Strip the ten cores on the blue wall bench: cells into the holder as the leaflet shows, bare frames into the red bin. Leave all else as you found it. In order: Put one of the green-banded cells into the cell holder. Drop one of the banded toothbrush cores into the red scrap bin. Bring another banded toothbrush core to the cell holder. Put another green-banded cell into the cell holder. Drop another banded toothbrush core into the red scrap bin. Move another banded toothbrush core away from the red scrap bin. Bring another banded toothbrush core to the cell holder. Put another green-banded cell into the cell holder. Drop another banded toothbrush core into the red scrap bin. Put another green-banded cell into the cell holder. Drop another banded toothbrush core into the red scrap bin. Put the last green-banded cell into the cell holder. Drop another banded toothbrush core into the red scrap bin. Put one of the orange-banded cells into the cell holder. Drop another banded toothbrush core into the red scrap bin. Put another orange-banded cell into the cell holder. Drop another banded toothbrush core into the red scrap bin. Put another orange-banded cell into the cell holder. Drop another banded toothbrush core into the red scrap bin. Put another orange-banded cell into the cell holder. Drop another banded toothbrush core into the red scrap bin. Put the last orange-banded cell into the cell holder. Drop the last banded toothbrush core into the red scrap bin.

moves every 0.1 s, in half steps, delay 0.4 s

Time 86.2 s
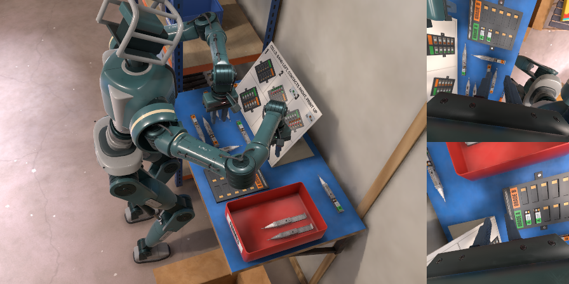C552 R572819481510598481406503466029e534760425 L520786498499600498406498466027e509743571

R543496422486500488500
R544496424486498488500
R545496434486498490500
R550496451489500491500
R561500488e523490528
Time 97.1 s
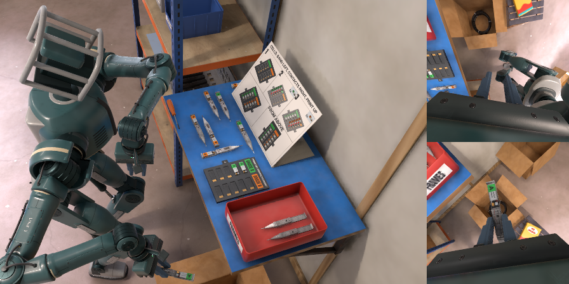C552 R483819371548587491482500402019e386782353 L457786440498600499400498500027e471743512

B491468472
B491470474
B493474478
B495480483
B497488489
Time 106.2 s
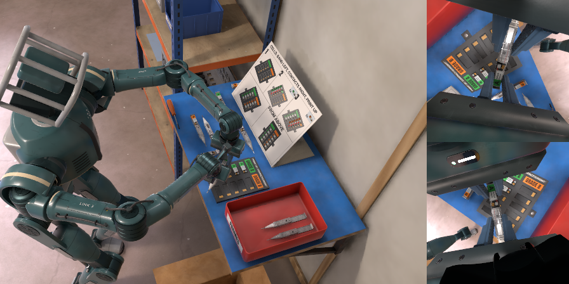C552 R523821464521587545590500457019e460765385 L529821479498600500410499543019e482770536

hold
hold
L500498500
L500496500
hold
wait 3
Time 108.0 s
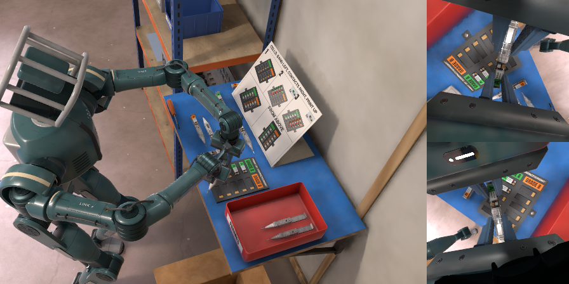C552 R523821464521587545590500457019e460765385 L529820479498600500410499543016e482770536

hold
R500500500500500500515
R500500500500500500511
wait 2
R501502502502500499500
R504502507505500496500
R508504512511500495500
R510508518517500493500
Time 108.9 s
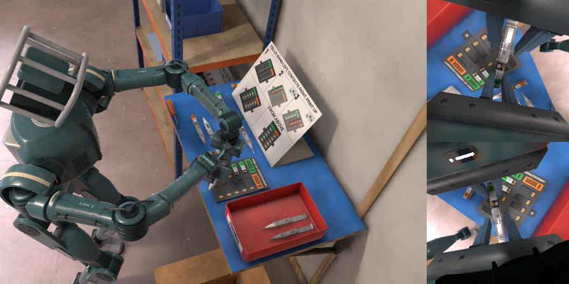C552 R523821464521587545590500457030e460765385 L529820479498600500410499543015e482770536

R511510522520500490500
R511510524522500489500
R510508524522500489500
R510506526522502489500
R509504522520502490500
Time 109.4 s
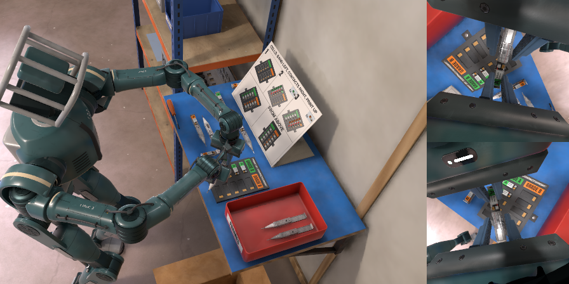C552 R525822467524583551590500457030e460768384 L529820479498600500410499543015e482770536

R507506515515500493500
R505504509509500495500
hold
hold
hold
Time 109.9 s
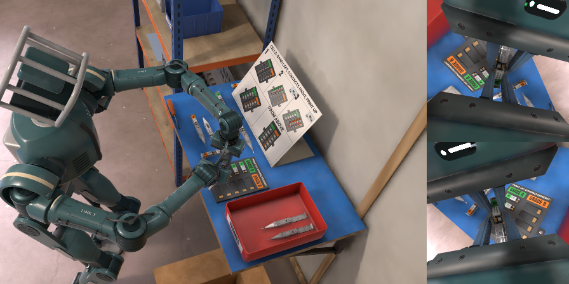C552 R527824473532568566590500457030e459778382 L529820479498600500410499543015e482770536

R502500499
R502500499500500500470
hold
hold
hold
hold
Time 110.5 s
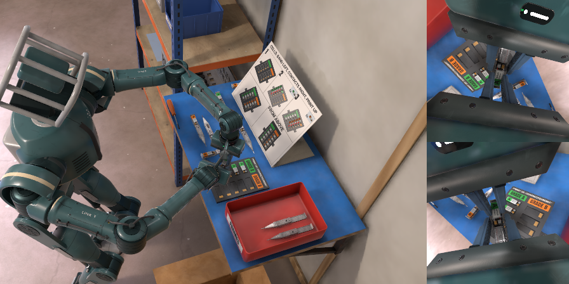C552 R528824474533565568590499457030e459778382 L529820479498600500410499543015e482770536

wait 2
L501496502
L501492502
L500488500
L500486500
L500484500
L498482501
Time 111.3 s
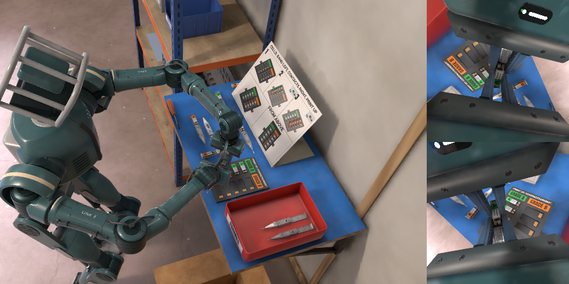C552 R528824474533565568590499457020e459778382 L529820479498600500410499543015e482770536

L498482499
L498490499
L499492498
L499492498
L500496500
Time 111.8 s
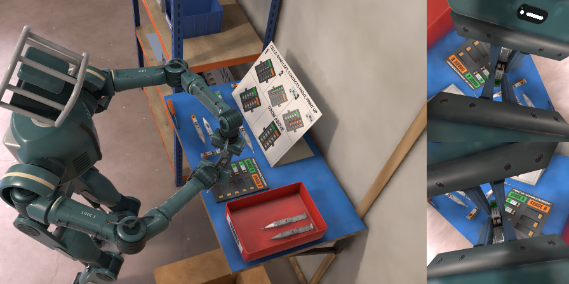C552 R528824474533565568590500457020e459779382 L529817479499600500410499543015e481769537

L500498500
hold
hold
hold
R504496484500504500500 L500498500
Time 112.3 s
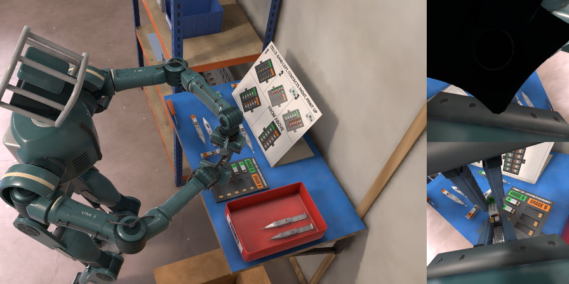C552 R528824474533565568590499457020e459778382 L529815479498600500410499543015e481768536

R507494467500508500500 L501496502
R510492445500512500500e486480462 L500490500
R513492433500518500500 L502488499
R525490438500522500500 L502496501500492500500e500492500
R537492451501526502500 L504506505500482500500e501494502
R548494466500528500500 L504516507500474500500
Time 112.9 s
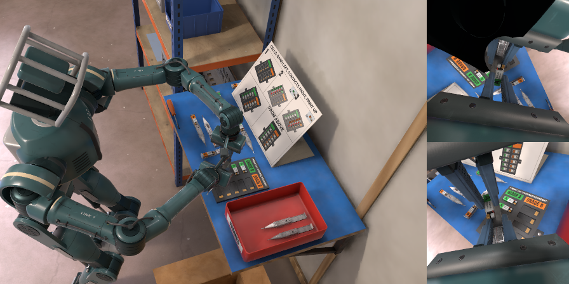C552 R529824469536565567588500453020e458776377 L529814479498600500410499543015e481768536

R554498473500528500500 L504520507500470500500
R557494474500528500500 L504520507500468500500
R554494473498530501500 L504520507500468500500
R555494475498530501500 L504520507500468500500
R554496477499530498500 L504520507500468500500
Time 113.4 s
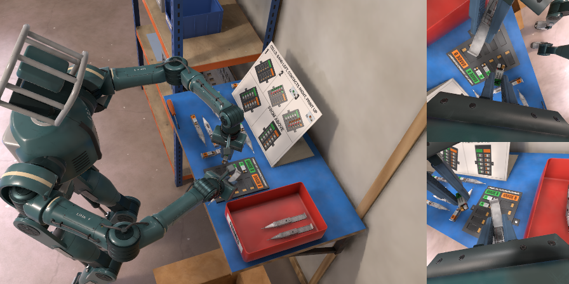C552 R538822456550565557576500434020e457770375 L530815479498600499405499530015e481768537

R553498475499530498500 L507520508502468499500
R554496473500528500500 L507520508502468499500
R552496472500528500500 L506520506500468500500
R548500471500530500500 L506520506500468500500
R546500473500530500500 L506522506500470500500
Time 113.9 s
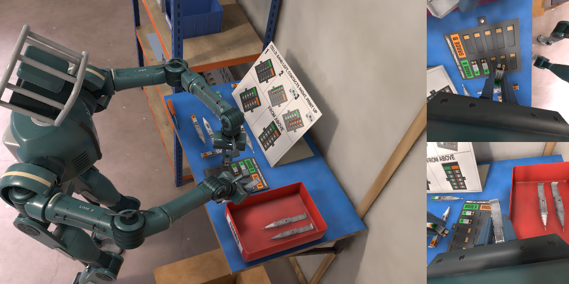C552 R553821449563565542555500417020e460767384 L531820481498600499400498500015e481770537

R543506476500526500500 L506526505500474500500e499506502
R530534482499520498500 L503536503500484500500e498508501
R516558491499514498500 L504542499
R508556498500510500500 L502540499
R502542501498506501500 L500532500
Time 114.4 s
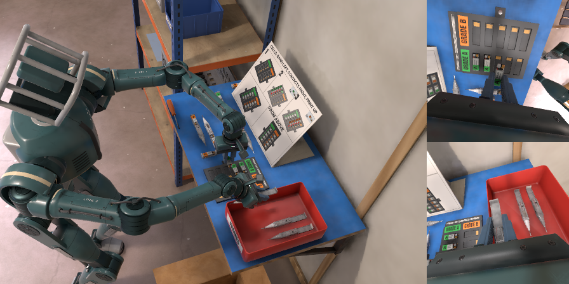C552 R566820441572565524531500405020e462769395 L532826483499600499404499472015e481773538

R500522500498504501500 L500516500499500498500
R500508500500502500500
L498500501
hold
hold
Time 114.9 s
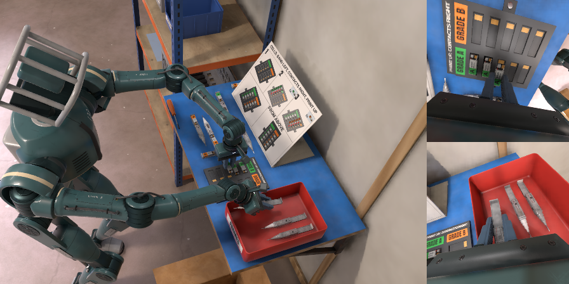C552 R569832440574565516521499402020e463777401 L533836483499600499406499467015e481777537

hold
R500500500500500500515 L500502500
R500500500500500500510 L498506501
L498510499
L499512498
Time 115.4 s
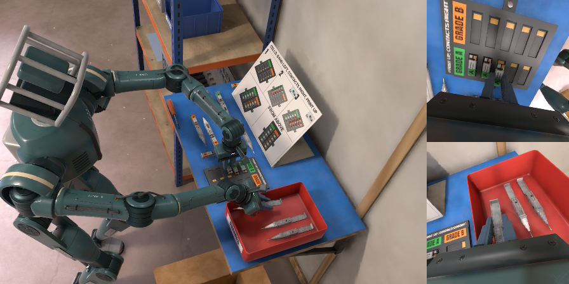C552 R569832440574565515521500402020e463777401 L533836483499600499406499467015e481777537

L499512498
L500512500
L500512500
L501510502
L499510502
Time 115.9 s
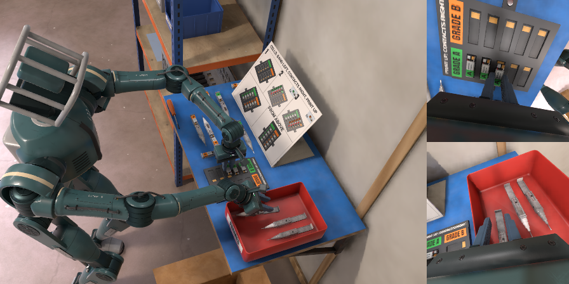C552 R569832440574565515521500402030e463777401 L532838483499600499406499467015e481778537

L500508500
L500510500
L500500500
hold
hold
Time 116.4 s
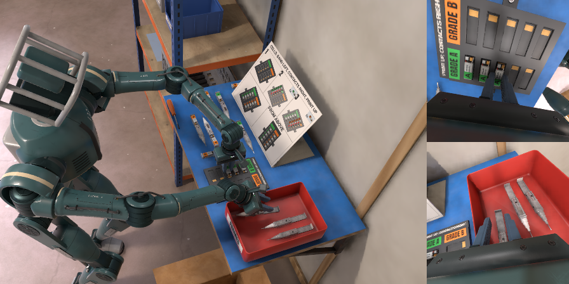C552 R569832440574565515521500402030e463777401 L532841483500600499406499467015e481779537

hold
hold
hold
L500500500500500500515
L500500500500500500505
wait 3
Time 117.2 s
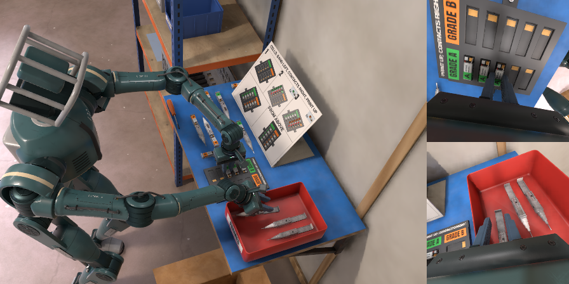C552 R569832440574565515521500402030e463777401 L532841483499600499406499467016e481779537

hold
R496484499 L501492502
R489466497 L501480502
R485442492 L500468500
R479434494500498500504 L501464504
R470444503500488500500 L507472523
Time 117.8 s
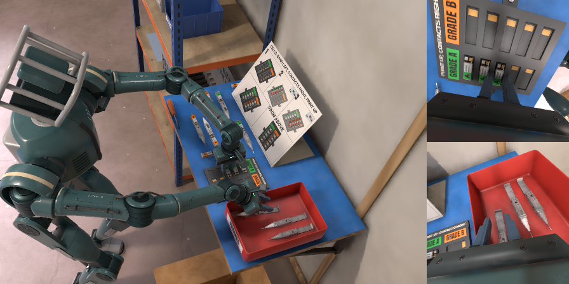C552 R569832440574565515521500402030e463777401 L532841483499600499406499467020e481779537

R456466513500478500500 L512482546500500500505
R449484524500470500500 L517494564
R444492530500466500500 L520500571
R445494532501466502500 L518504574
R444494530501466502500 L518502574e489496533
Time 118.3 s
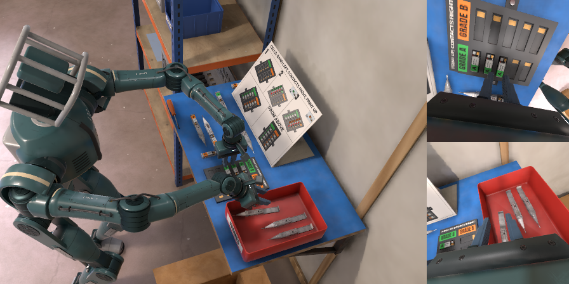C552 R562818440573565521528500404034e461764389 L534833488499600499406499467025e480776541

R444492530500464500500 L518500572e488490531
R444492530500464500500 L516498573
R444494530501464502500e489508472 L518496574500498500500
R442496530501466502504 L519496576501498502504
R442494530500466500500 L520498578
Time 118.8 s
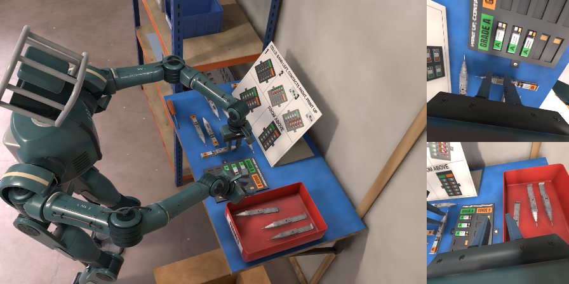C552 R547816448563565543557499418034e457763377 L539833508499600499406499467025e477776550

R440492529500464500500 L521500577500500500500
R440492529500464500500 L521500577
R441494526500466500500 L517502570
R454496520500474500500 L513518555
R472494513500484500500 L509534535502500499503
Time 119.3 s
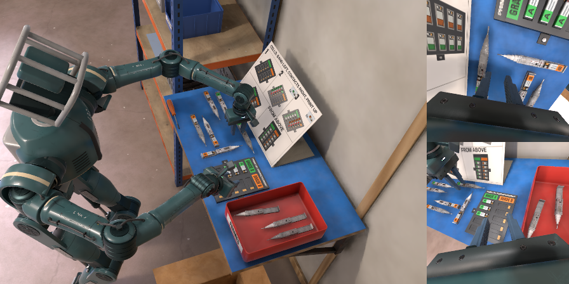C552 R532814456546566560580500440038e454766370 L544833528498600499406498466029e474775556

R488498508501492502503 L503542516
R497500503 L502538506500500500495
R498500501500498500495 L500524500
L499508498
hold
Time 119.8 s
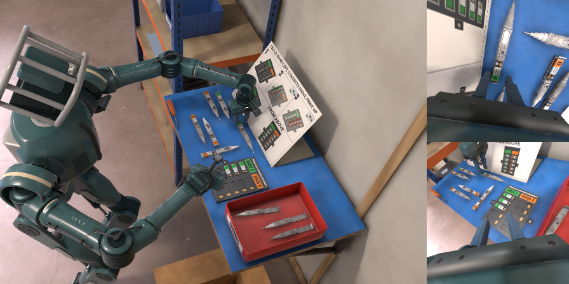C552 R522812461533566568590500457041e453769368 L547838541499600499406498466032e474778556

hold
R502500499
hold
hold
hold
L504502499
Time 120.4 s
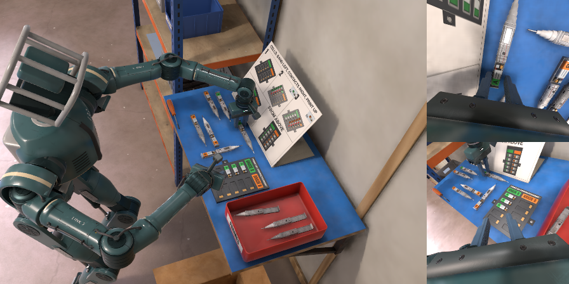C552 R521812461532566568591500458036e453770368 L546842541498600499406498466028e474780556

L506502498
L505502496
hold
L500500500
hold
hold
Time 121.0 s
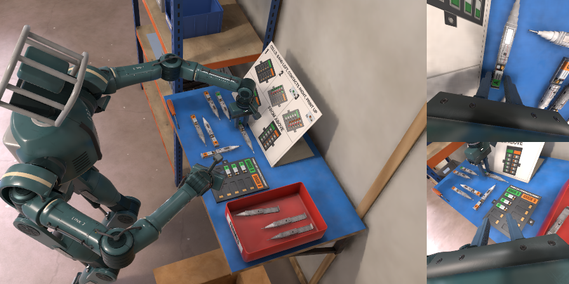C552 R522812461532566568591500458036e453770368 L547842540498600499406498466028e475780555

hold
L500500500500500500472
hold
hold
hold
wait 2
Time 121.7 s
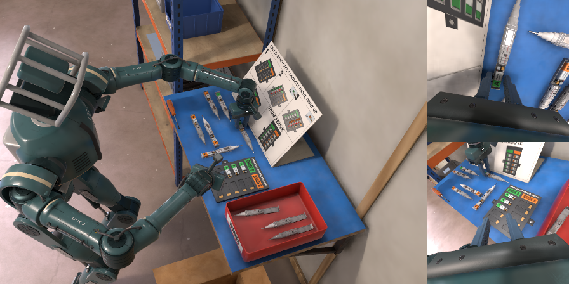C552 R522812461532566568591500458036e453770368 L547842540498600499406498466022e475780555

L500486500
L499470498
L500452494499502498500
R500502500 L497448484500506500500
L490460459500516500500e501476502
R502504501 L482478434500526500500
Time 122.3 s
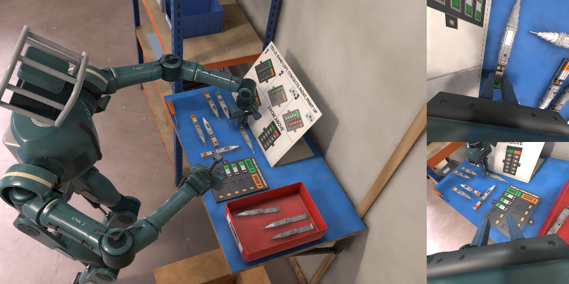C552 R522812461532566568591500458036e453770368 L547841540498600499406498466015e474780555

L475486426500530500500
R501504502 L475486426500532500500
R499502502 L477486423498532501500
R499502502 L477486419499530502500
R501502502 L475486420501530502500e513488475
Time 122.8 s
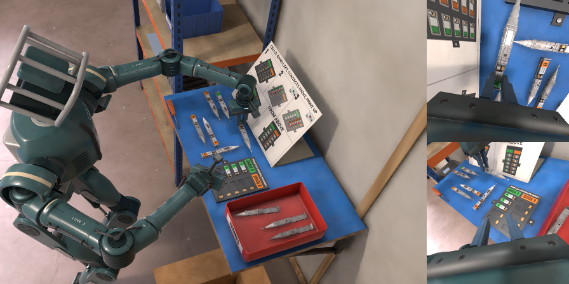C552 R522813461532566568591500458036e453770368 L545830530499600499402499480015e474774556

R501502502 L475484424500532500500
L476486428500532500500
R501502502 L475488426498532501500
L477490423498530501500
R501504502500502500503 L479490423500530500500
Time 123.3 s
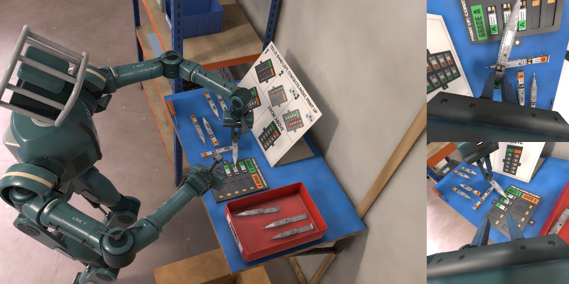C552 R522813461532566568591500458036e453770369 L539827511498600500400498506015e476773552

R505512511 L480488429500526500500
R511522522500500500495 L482488441500520500500
R517534535 L482490453e507490475
R521538542500500500497 L485494465498504501500e505488482
R518536538 L489494472e502492487
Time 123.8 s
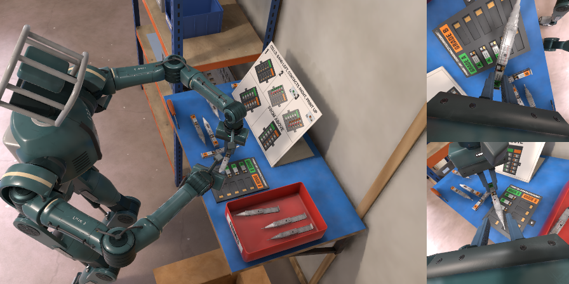C552 R522814462533566568590500457039e454771370 L532823489498600500407498537015e480772541

R513530528 L492494481e505498488
R507516515 L495494489e502498493
Le501500498
hold
hold
